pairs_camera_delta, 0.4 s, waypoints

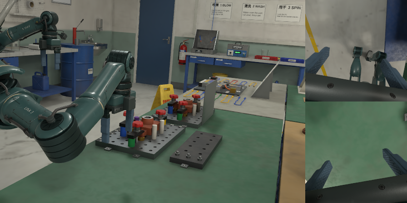R -102 91 903, -6 97 24, 47 -18 86, 110. L -471 -167 1416, -6 97 24, 73 21 -65, 110. Base. Camera 467, 7 -97 -24

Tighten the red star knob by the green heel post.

done
